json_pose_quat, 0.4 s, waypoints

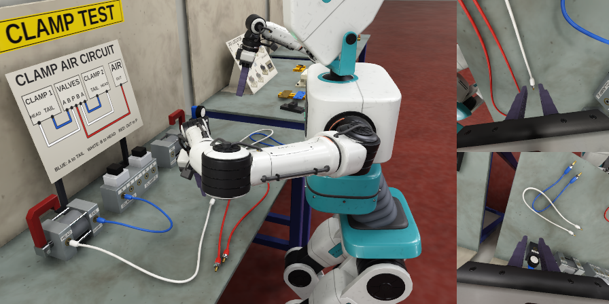R 388 -431 192, 24 0 -97, 0 100 0, 30. L 411 65 46, -2 -38 -92, 100 -6 0, 30. Base. Camera 177 1015 677, 16 -87 -46, -99 -16 -4
{"right": {"position": [0.388, -0.431, 0.192], "rotation": [0.120, 0.000, 0.993, 0.000], "gripper": 0.030}, "left": {"position": [0.411, 0.065, 0.046], "rotation": [0.135, 0.715, 0.672, -0.141], "gripper": 0.030}, "base": [0.000, 0.000, 0.000]}

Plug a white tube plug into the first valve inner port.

{"left": {"position": [0.410, 0.064, 0.015]}}
